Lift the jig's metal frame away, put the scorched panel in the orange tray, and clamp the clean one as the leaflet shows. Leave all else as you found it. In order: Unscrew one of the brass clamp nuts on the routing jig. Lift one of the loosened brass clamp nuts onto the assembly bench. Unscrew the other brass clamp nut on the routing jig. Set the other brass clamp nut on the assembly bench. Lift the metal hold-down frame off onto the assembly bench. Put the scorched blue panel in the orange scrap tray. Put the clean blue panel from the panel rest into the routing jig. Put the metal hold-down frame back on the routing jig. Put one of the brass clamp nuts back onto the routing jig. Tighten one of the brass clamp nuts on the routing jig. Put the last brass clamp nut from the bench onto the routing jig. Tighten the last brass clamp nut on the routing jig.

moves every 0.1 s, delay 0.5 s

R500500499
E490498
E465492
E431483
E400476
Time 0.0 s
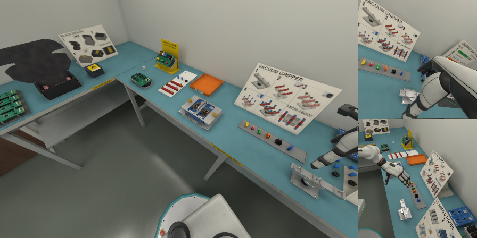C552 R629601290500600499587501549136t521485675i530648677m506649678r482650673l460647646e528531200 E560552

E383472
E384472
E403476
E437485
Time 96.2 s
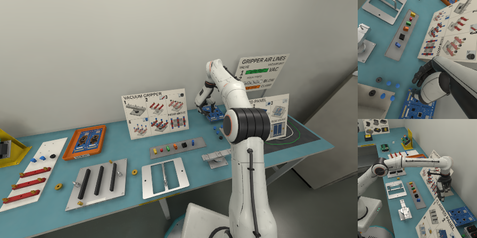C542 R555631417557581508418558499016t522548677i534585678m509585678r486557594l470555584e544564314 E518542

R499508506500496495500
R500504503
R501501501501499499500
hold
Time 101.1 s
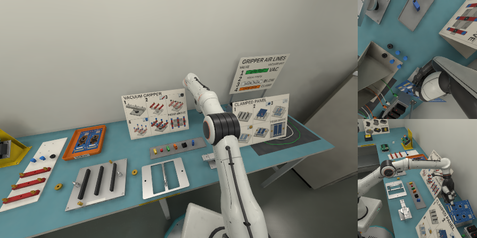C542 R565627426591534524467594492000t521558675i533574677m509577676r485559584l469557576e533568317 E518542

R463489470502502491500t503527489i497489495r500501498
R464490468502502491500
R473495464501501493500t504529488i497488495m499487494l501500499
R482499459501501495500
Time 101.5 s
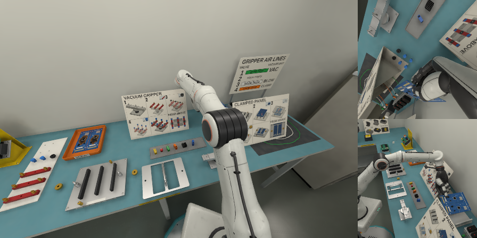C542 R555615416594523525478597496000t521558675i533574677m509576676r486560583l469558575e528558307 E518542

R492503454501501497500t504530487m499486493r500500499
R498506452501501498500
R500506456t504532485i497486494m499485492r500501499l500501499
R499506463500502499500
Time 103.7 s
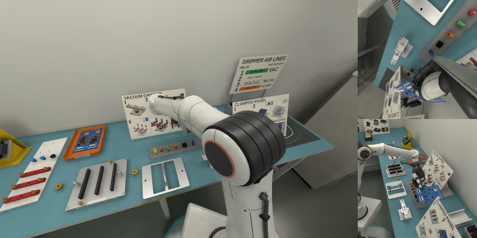C542 R538615375597505524495600500000t522558675i534574677m509576676r486561580l469559573e524542282 E518542

B489510500
B485514500
B481518500
B477522500
B473525500
B470529500
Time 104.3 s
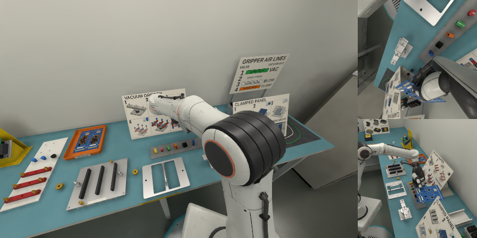C542 R537615375597505524495600500000t522558675i534574677m509576676r486561580l469559573e523542281 E518542

B466533500
B463535500
B460538500
B458540500
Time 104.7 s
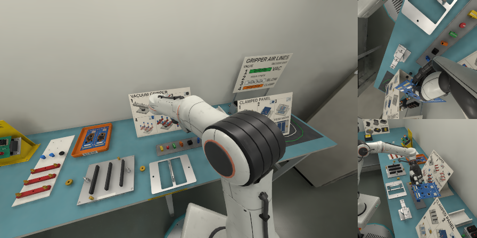C542 R537615375597505524495600500000t522558675i534574677m509576676r486561580l469559573e522542280 E518542

B454544500
B453545500
B451546500
B449548501
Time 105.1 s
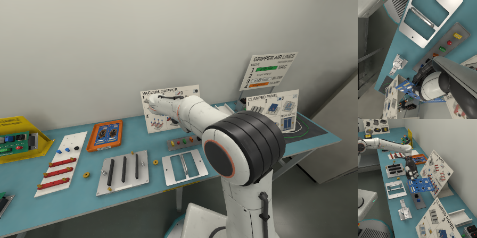C542 R537615375597505524495600500000t522558675i534574677m509576676r486561580l469559573e522542280 E518542

B448550501
B448550500
B448550500
B447550500
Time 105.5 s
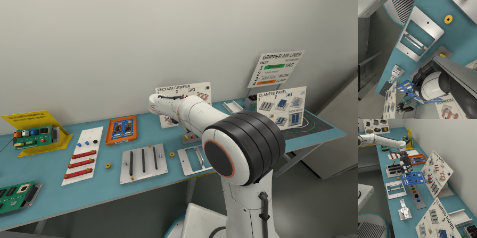C542 R537615375597505524495600500000t522558675i534574677m509576676r486561580l469559573e521542280 E518542

B447550500
B449549500
B450547500
Rt505532486m498484492r499500499l500500499 B451547500
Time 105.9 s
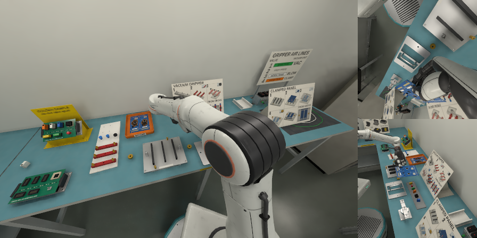C542 R538615375597505524495600500000t522558675i534574677m509576676r486561580l469559573e521542279 E518542

B453545500
B455543500
B457540500
B461538500
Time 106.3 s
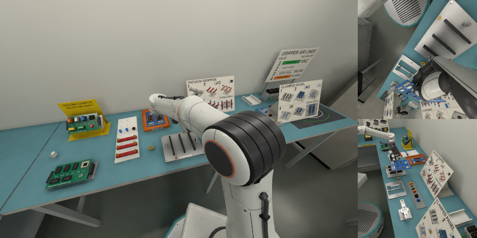C542 R538615375597505524495600500000t521558675i534574677m509576676r486561580l469559573e521542279 E518542

B464535500
B466532500
B470528500
B474525500
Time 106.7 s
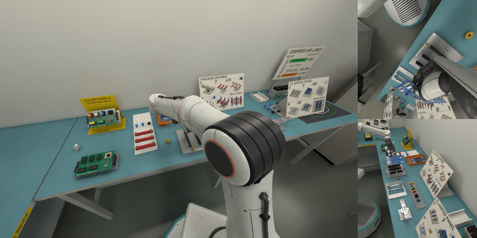C542 R538615375597505524495600500000t521558676i533574677m508576676r485561579l468559572e522542280 E518542

B478522500
B482517500
B486513500
B490509500
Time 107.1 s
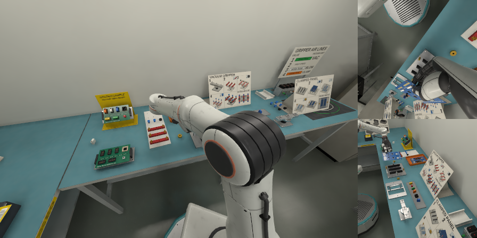C542 R538615375597505524495600500000t521558676i533574677m508576676r485561579l468559572e523542281 E518542

B494505500
hold
hold
hold
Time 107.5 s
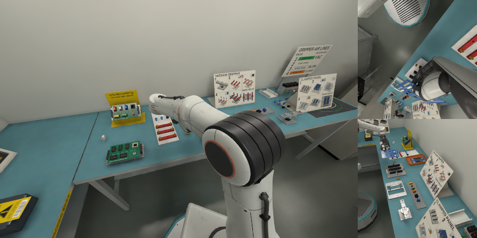C542 R538615375597505524495600500000t521558676i533574677m508576676r485561579l468559572e524542281 E518542

hold
R511512504500499501500
R522525510500499503500
R528530513500499503500
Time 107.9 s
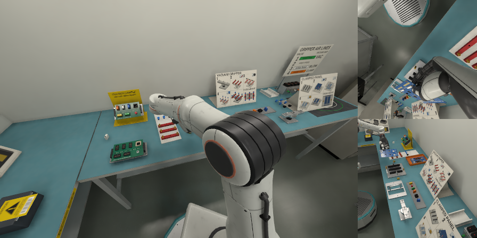C542 R538615375597505524495600500000t521558676i533574677m508576676r485561579l468559572e525542281 E518542

R528529513500498504500
R526528511500498504500
R524527508500498504500
R516523504
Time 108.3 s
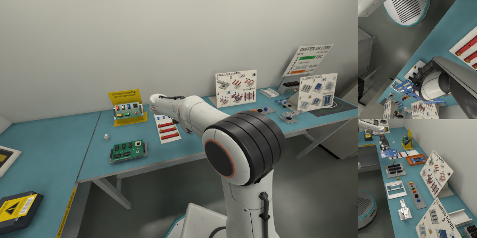C542 R541619377597506525494600499000t521558676i533574677m508576676r485561579l468559572e525542283 E518542

R507517502
R502511501
R501506500
R501502499
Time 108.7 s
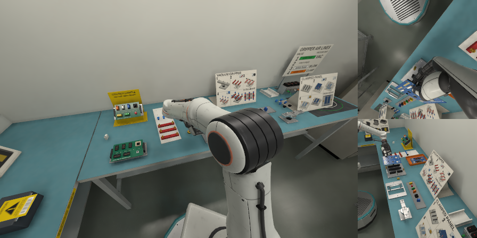C542 R552632383596511526489599499000t521558676i534574677m508576676r485561579l468559572e528544288 E518542

R501500499
hold
hold
R501506500501500501500
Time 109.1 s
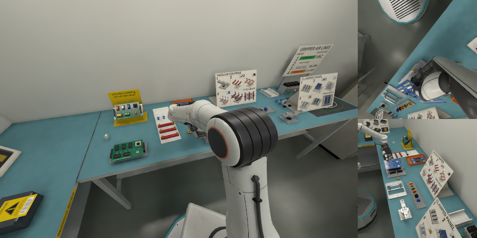C542 R555639384596512527488599498000t521558676i534574677m508576676r485561579l468559572e528545290 E518542

R501513501500500502500
R500512500498500507500
R499507499495500514500
R500504498494500517500
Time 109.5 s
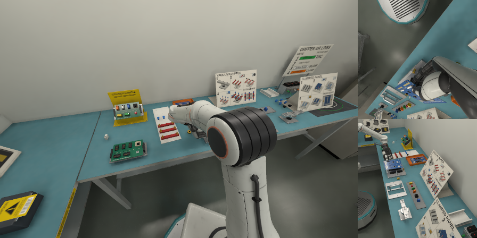C542 R555640384596513527487599499000t521558676i534574677m508576676r485561579l468559572e528545290 E518542

R501504498494500516500
R500504499494500515500
R500504500494500515500
R502504500495500515500
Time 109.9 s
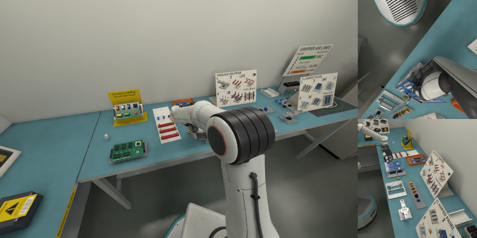C542 R555646385594524526476597495000t521558676i533574677m508576676r485561579l468559572e530545291 E518542

R503504499495500514500
R503504499496500512500
R503506499496501510500t503524490i497488495m500490494
R503506499497501506500t501509497i499496498m500497498
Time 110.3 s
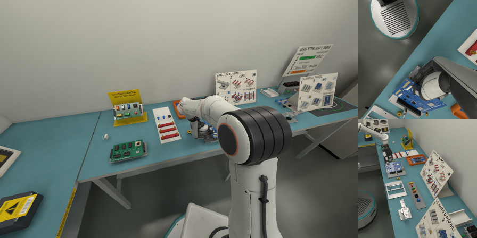C542 R554650384585547523455588486000t522559675i534576677m508575677r485561579l468559572e534544290 E518542

Rt499500500i500500499m500501500
Rt500499500i500501500m499502500
Rt500499500i500501500m500503501
Rt500500499i500502500m500504501
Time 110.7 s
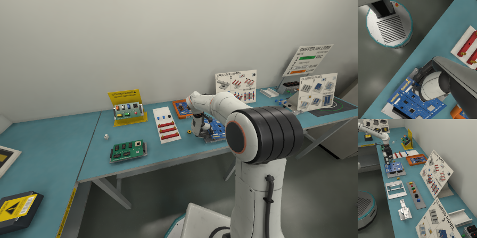C542 R554651385576562520441579482000t522558676i534576678m508575676r485561579l468559572e538544290 E518542

Rt500497499i500505500m500510502r500499502l500499502
Rt500494500i500507500m501514503
Rt499493500m501516504r500497508l501497507
Rt499494501m502517506r500498506l501499504
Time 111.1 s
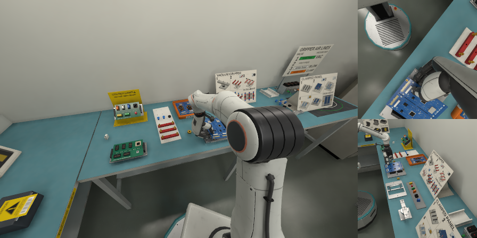C542 R554651385575563519439577482001t522554676i534578678m508574675r485561579l468559572e538544290 E518542

R501502498t500498500m502518507l502498508
R497501497t500501500m501508503r500500503l501499506
R491501495t500502500m501507503r500500503
R487500493r500500503
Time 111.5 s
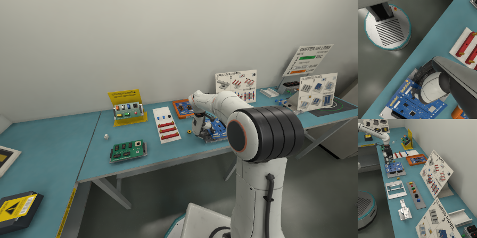C542 R554652385575564519439577482012t522548676i534585678m508577673r485559583l468558575e538544290 E518542

R486500493500500500500m500507503r500500503l501500502
R492500495r500500503l501500501
Rm500505502r500500503
R501499499m500500501r500499502
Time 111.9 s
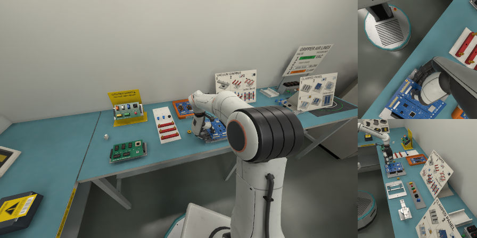C542 R552652384575564519439577481018t521547676i534585678m509586677r486558589l469556583e537544290 E518542

Rm500499500
R500497499m500498499
R499482498500501501500m500498499
R499468496500503504500m500497498
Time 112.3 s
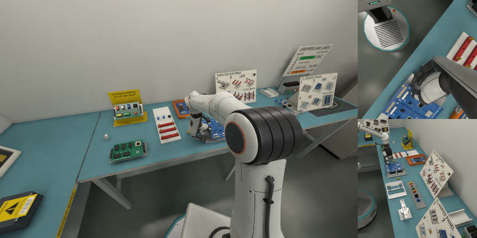C542 R548652383574564519439577481020t521547676i534585678m509591680r486557593l470556585e537543289 E518542

R505472495501507508500m500497499
R511486495502510512500
R514492495502511514500
R515492494501511514500
R515493493501511514500
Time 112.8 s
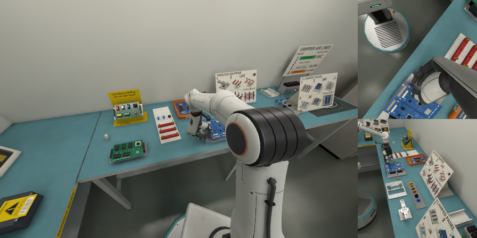C542 R548645382573566518436575482018t521547676i534585678m509588679r486557594l470556585e537542286 E518542

R514494493502511514500
R514494493502511514500
R515493493502511513500t500499500i499501500
R515494493501511514500t500503499i499499500m500498499r500500499l500500499
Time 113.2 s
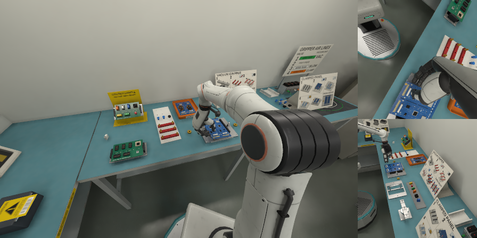C542 R552641379561579509421561495017t521547676i534585678m509586678r486557594l470556585e543539282 E518542

R515494492501511514500t500501500i500500501m500499500r500501500l501500500
R515494493502511514500t501505499i500498500m500497499r500500499l501500499
R514494493502511514500t501510497i499495498m499495498r500501496l501501497
R514495492502511513500t500498501i500500499m500501501r500500501l500500501
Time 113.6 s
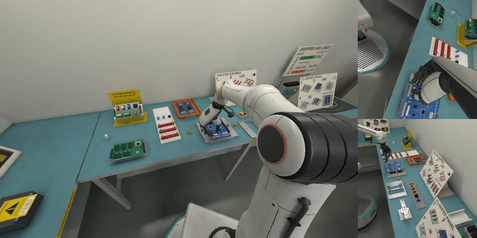C542 R557639376544590503411543511017t521547676i534586678m509586678r486557594l470556585e548538277 E518542

R514495492501511513500i500502501m500503501r500500502l500500501
R514494492501511514500t499493502
R514495493502513513500m500501500
R509497496502526507500
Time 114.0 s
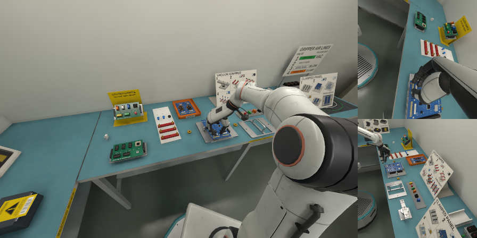C542 R562637373523597500407522528010t522552675i533584677m509583677r486557592l470556583e552537274 E518542

R502498498500540502500
R499499498500542500500
R499499498501537499500
R500499499501534499500
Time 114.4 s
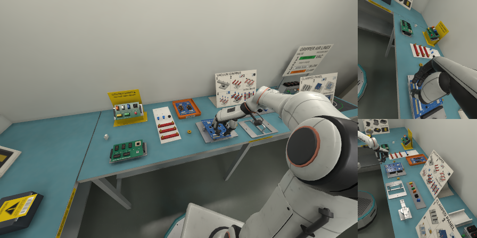C542 R567636370503600500411502545017t521548677i533586678m509586678r486557594l470556584e556536271 E518542

R499498499501530498500
R499499499501527498500
R499499499501524498500
R499499499501521499500
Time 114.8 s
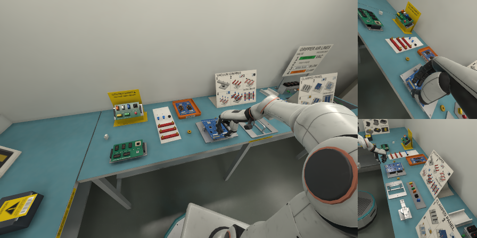C542 R567636369499600499451501587017t521548676i533586678m509585678r486557594l470556584e549533257 E518542

R499498500501519499500
R500499500500518499500
R500499500500516499500
R499499500500516498500
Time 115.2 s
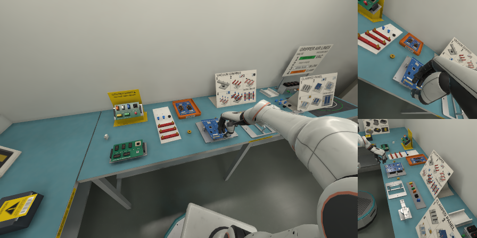C542 R567636369499600499492501600017t521548676i533586678m509585678r486557594l470556584e544532247 E518542

R499499500500517498500
R499499500500518499500
R500499500500519499500
R500499501500520499500
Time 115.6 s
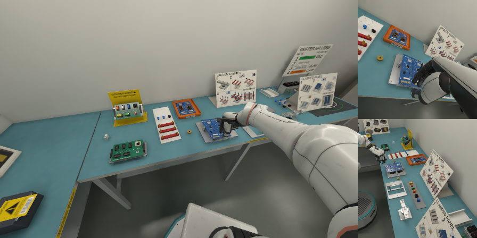C542 R567636368499600499520501598017t521548676i533586678m509585678r486557594l470556584e543532243 E518542

R499499501500517499500
hold
R500499500500502499500
hold
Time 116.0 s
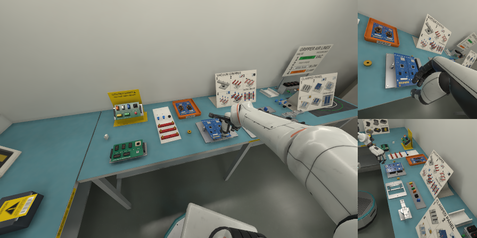C542 R567636368499600499547501588017t521548676i533586678m509585678r486557594l470556584e544532243 E518542

hold
R500500499499514500500
R500500499499529500500
R500499500500536500500
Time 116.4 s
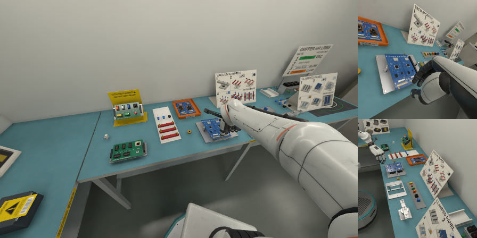C542 R566635369499600500560501580017t521548676i533586678m509585678r486557594l470556584e544532244 E518542

R501499500500542499500
R501500500499547499500
R500501501498550500500
R500501500498552500500
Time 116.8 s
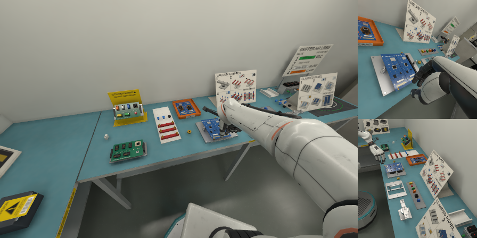C542 R566635368499600499576501565017t521548676i533586678m509585678r486557594l470556584e544532248 E518542

R500501499498551500500
R501502499499548501500
R503504498503534505500
R506506495508518508500
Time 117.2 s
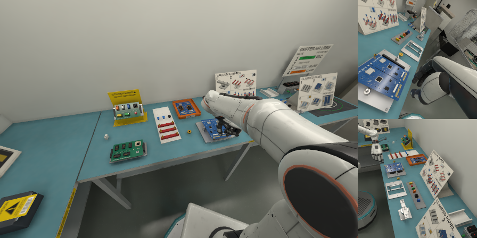C542 R566635369499600501600501500017t521548676i533586678m509585678r486557594l470556584e543534267 E518542

R508505492510512508500
R507505492510511508500
R507505493510511508500
R507505493511511507500
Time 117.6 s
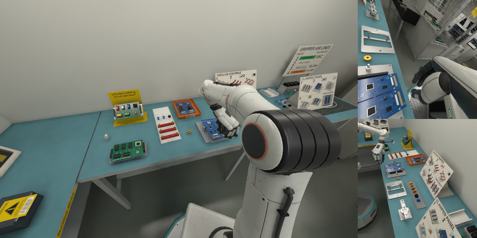C542 R566636370498600504578505438017t521548676i533586678m509585678r486557594l470556584e543540284 E518542

R506504493511511507500
R506504493510511508500
R506505493510511508500
R506506493510511507500
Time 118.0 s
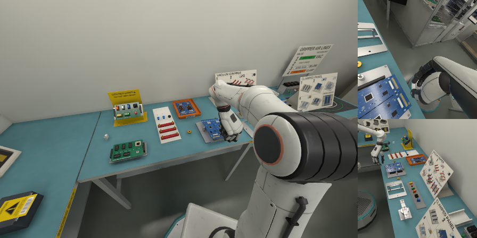C542 R568639369488597521564524427017t521548676i533586678m509585678r486557594l470556584e546537277 E518542

R506506493510511507500
R506506493510511507500
R506506493511511507500
R505507494511511507500
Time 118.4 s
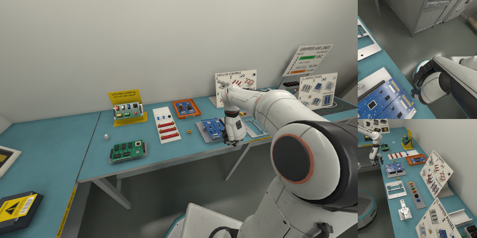C542 R570641367483590539547543423017t521548676i533586678m509585678r486557594l470556584e547535268 E518542

R503510497510509507500
R501514502509506505500
R500517506508502503500
R499516507506500502500
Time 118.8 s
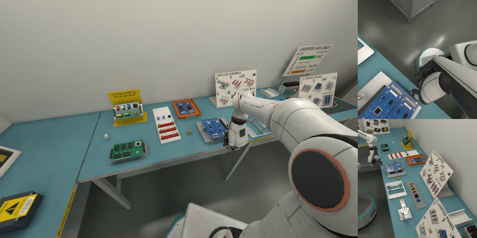C542 R573644366482580557528559425017t521548676i533586678m509585678r486557594l470556584e548533260 E518542

R499512505504500502500
R499507502503500501500
R499503500
hold
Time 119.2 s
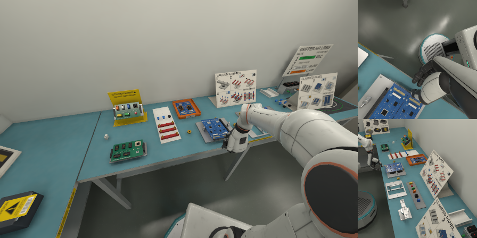C542 R574649368483570569516572432017t521548676i533586678m509585678r486557594l470556584e548533257 E518542

hold
hold
hold
hold
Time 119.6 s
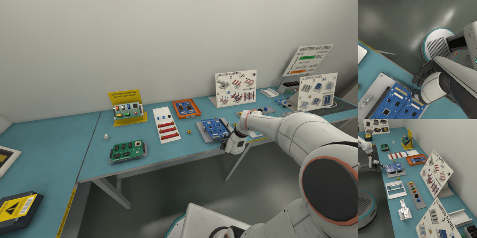C542 R573652370482566573515575436017t521548676i533586678m509585678r486557594l470556584e548533258 E518542

R499500500
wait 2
R500500500500500501500
R499501504501499504500
R498502509501498507500
R497502514500499505500
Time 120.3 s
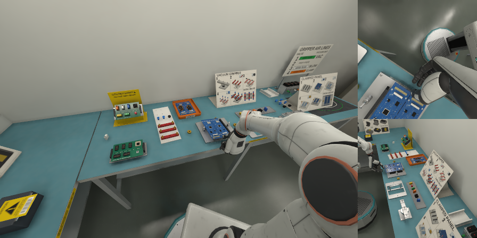C542 R573653370482566573515575435017t521548676i533586678m509585678r486557594l470556584e548533259 E518542

R496500517500500502500
R495499516
R496499513
R498500507
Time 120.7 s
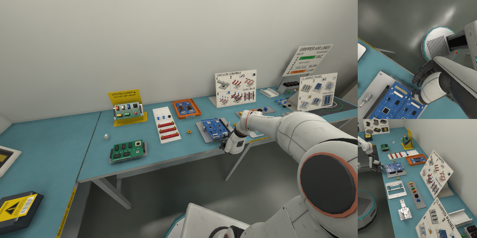C542 R572653372477565573511576436017t521548676i533586678m509585678r486557594l470556584e549533261 E518542

R500499502
hold
Rt500503500i500496499m500497500
Rt500505500i500494499m500495500
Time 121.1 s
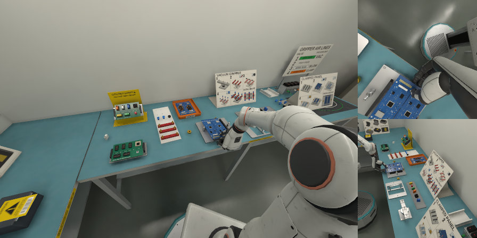C542 R570653379476565572510576436017t521548676i533586678m509585678r486557594l470556584e551535267 E518542

Ri500494500m500495500
Rt500504500i500496500m500495500
Rt500499500i500495500m500495500
Ri500501500m500495500
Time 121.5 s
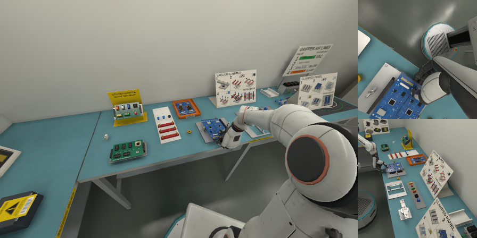C542 R570653380476564573510576436016t521548676i533585678m509585678r486557594l470556584e551535268 E518542

Rt500501500i500499500m500498500
Rt501516496i499494498m499495497r500500498l500500499
Rt503529490i497486495m499489494r500500496l501500496
Rt504537484i496482492m499484491r500500496
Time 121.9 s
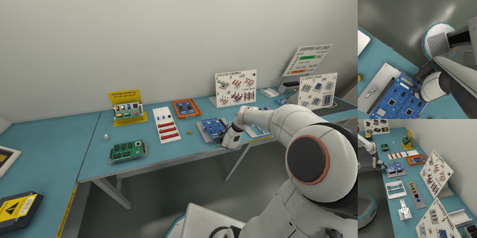C542 R570653380476564573510576436006t521552677i534579678m509578678r486557594l470556584e551535267 E518542

Rr500500496l501501496
Rt504535485i497483493m498483491r500500496l501501496
Rr500501496
R500501498500500500500i497484494r500501496l500501497
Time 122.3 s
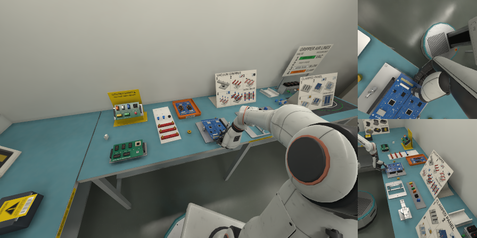C542 R570653380476564573510576436002t521554676i533578678m509576678r486557592l470556583e551535267 E518542

R500500498503500501500r500501496l500501497
R500498498506500502500
R500496497509501503500t505534485r500501496l500501497
R501494497511501503500
